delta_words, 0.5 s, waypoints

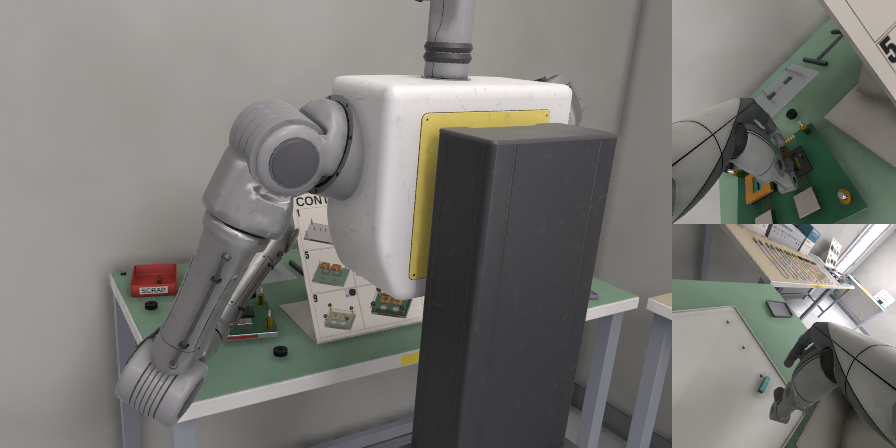R 364 508 1514, 0 100 0, 81 0 -58, 21, tips 16 25 122, 17 76 124, 7 47 80, -11 43 71. L -166 527 1187, 0 100 1, 26 1 -97, 12, tips 16 -31 123, 18 -70 124, 7 -48 68, -11 -47 61. Base. Camera 589, 1 30 96, 100 -4 0

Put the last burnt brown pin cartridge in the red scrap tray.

R right 0 open 1t500500500i500500500m500500500r500500500 L left 54 up 16 away 37 tipaway 0 close 12t501491497i501508497m500500500r500500500 B500500500
